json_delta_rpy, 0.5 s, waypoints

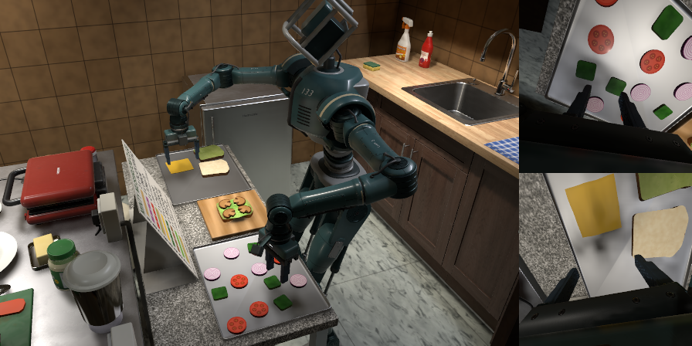R 532 -151 92, 0 0 -100, -99 -15 0, 100. L 346 504 75, 0 -1 -100, 39 -92 1, 50. Base. Camera 601 1332 915, -21 -83 -52, -97 24 0

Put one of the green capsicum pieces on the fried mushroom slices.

{"right": {"position": {"x": 0.0, "y": 0.6, "z": 0.0}, "rotation": {"roll": 0.2, "pitch": -0.3, "yaw": 0.7}}, "left": {"position": {"x": -2.9, "y": 46.1, "z": -20.0}, "rotation": {"roll": 0.4, "pitch": -0.1, "yaw": -2.8}}, "base": {"forward": -0.1, "left": 0.2, "turn_left": 0.0}}
